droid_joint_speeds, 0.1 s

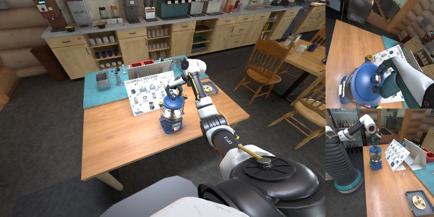R joints 39 27 79 53 -95 -47, 560 -346 317, 0 -2 -100, 64 77 -1, 39, tips 15 20 124, 24 74 125, 6 74 125, -10 41 65, -21 39 60. Torso joints 459. Base. Head -25 48. Camera 63 -39 839, 61 -28 -74, -42 -91 0

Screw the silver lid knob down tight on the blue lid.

[0.73, -0.19, -1.21, -0.11, -0.66, -1.66, 0.60, 0.000, 0.000, 0.000, 0.000, 0.000, 0.000, 0.000, 0.000, 0.000, 0.000, 0.000, 0.000, 0.000, 0.000, 0.000, 0.000, 0.000, 0.000, 0.00, 0.00, 0.00]
